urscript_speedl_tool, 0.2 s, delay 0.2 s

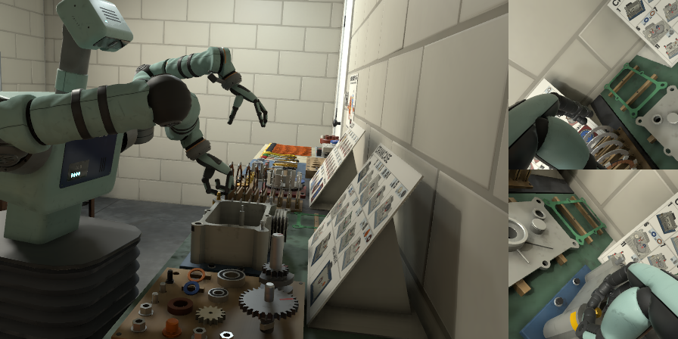R -74 281 1111, -1 100 -1, 100 1 -6, 0, tips 16 32 89, 17 45 91, 6 37 57. L -16 110 1355, 0 100 -1, -99 0 12, 81, tips 13 10 103, 18 -89 104, 3 -90 105. Camera 1241, 1 18 98, 100 -6 0

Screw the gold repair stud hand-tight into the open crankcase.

speedl(in_tool([0.003, 0.004, 0.002, 0.00, 0.00, -1.79]), a=5) # right
rq_move(227) # right
set_thumb([0.000, 0.000, 0.000]) # right
set_index([0.000, -0.006, 0.003]) # right
set_middle([0.000, 0.000, 0.000]) # right
speedl(in_tool([0.004, -0.004, 0.001, 0.00, 0.00, 0.00]), a=5) # left
rq_move(0) # left
set_thumb([0.000, 0.000, 0.000]) # left
set_index([0.000, 0.000, 0.000]) # left
set_middle([0.000, 0.000, 0.000]) # left
